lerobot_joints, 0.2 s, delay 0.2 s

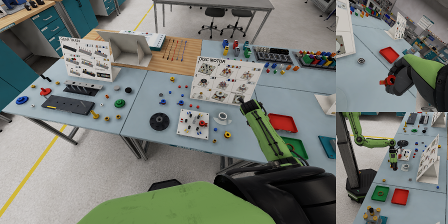R joints 3 43 81 -88 91, 393 -574 98, -2 -10 -99, -9 -99 10, 26, tips 15 25 124, 24 65 125, 6 66 126, -10 42 56. Torso joints 824. Base. Head -10 56. Camera 120 -13 767, 55 -10 -83, -18 -98 0
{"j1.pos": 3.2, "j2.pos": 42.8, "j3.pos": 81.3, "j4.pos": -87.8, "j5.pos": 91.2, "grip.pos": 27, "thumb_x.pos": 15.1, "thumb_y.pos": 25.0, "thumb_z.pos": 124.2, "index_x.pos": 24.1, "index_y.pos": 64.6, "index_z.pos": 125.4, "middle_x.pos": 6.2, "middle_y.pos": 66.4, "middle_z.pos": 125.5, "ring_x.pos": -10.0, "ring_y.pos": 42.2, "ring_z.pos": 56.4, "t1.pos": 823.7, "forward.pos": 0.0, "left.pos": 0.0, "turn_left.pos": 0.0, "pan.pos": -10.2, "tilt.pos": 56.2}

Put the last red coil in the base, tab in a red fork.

{"j1.pos": -7.9, "j2.pos": 43.8, "j3.pos": 101.3, "j4.pos": -98.0, "j5.pos": 97.0, "grip.pos": 11, "thumb_x.pos": 17.4, "thumb_y.pos": 46.9, "thumb_z.pos": 117.7, "index_x.pos": 22.0, "index_y.pos": 52.4, "index_z.pos": 121.6, "middle_x.pos": 6.0, "middle_y.pos": 54.8, "middle_z.pos": 120.5, "ring_x.pos": -10.0, "ring_y.pos": 41.9, "ring_z.pos": 56.6, "t1.pos": 823.7, "forward.pos": 0.0, "left.pos": 0.0, "turn_left.pos": 0.0, "pan.pos": -10.2, "tilt.pos": 56.2}
